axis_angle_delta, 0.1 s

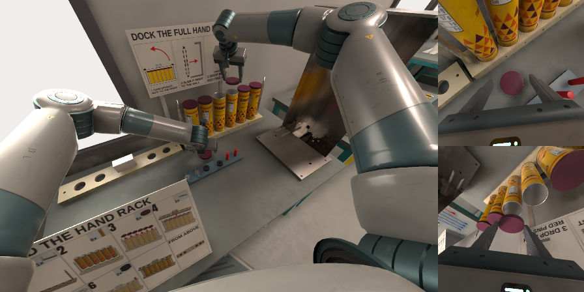R 850 -238 316, 46 -28 -85, 51 86 -1, 71. L 651 -48 36, 49 -10 -87, -21 -98 0, 102. Base. Camera 135 -17 624, 66 -14 -73, -21 -98 0

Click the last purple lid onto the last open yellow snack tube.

right position: -0.2 0.0 -1.6; rotation: 0.56 0.83 0.00 6.8; gripper: 6.0
left position: 0.1 -0.2 -1.6
base: 0.0 0.0 0.0
